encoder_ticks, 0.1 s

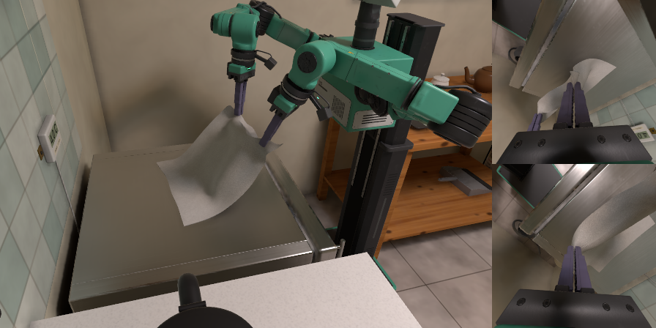R joints 116 22 -98 83 -69 90 -73, 423 8 166, 8 4 -100, 72 69 9, 3. L joints -9 100 37 134 112 -79 5, 411 220 183, 31 -27 -91, 72 70 3, 2. Torso joints 690. Camera 657 911 598, -23 -80 -55, -96 26 2
3367,2294,928,2993,1259,3072,1214,3,1941,3182,2469,3574,3327,1155,2102,2,690

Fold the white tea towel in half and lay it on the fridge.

3411,2294,958,2975,1275,3118,1204,5,1990,3223,2530,3550,3394,1104,2126,1,691
